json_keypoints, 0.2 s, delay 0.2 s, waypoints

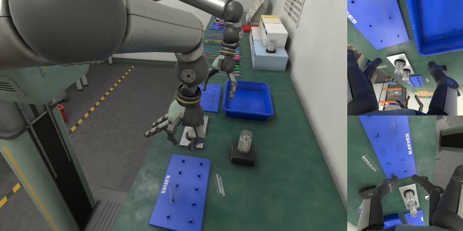R 459 -25 131, -10 2 -99, -98 15 10, 30, tips 0 -25 145, 23 102 129, 0 23 147, -23 103 129. L 529 345 106, -15 -34 -93, 92 -39 0, 105, tips 0 62 145, 23 -102 129, 0 -61 147, -23 -102 129. Base. Camera 560 -491 568, -21 79 -58, 97 24 -3
{"right": {"points": [471.0, -26.8, 250.4, 483.4, -28.5, 128.5, 434.2, -21.3, 133.6], "thumb": [0.0, -24.6, 145.2], "index": [23.0, 102.4, 129.4], "middle": [0.0, 23.1, 147.1], "ring": [-23.0, 102.7, 129.0]}, "left": {"points": [547.1, 386.7, 217.5, 587.2, 321.2, 106.1, 471.7, 369.5, 106.5], "thumb": [0.0, 62.4, 145.1], "index": [23.0, -102.4, 129.3], "middle": [0.0, -60.5, 147.0], "ring": [-23.0, -102.4, 129.2]}, "base": [0.0, 0.0, 0.000]}

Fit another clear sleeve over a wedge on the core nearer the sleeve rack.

{"right": {"points": [470.0, -50.7, 248.0, 481.1, -56.3, 126.0, 436.4, -35.1, 131.1], "thumb": [0.0, -24.7, 145.1], "index": [23.0, 102.5, 129.6], "middle": [0.0, 23.2, 147.0], "ring": [-23.0, 102.4, 128.9]}, "left": {"points": [547.0, 386.5, 217.7, 587.6, 321.1, 106.1, 471.3, 369.6, 106.5], "thumb": [0.0, 62.8, 145.0], "index": [23.0, -102.3, 129.4], "middle": [0.0, -61.3, 146.9], "ring": [-23.0, -102.3, 129.3]}, "base": [0.0, -0.2, 0.000]}
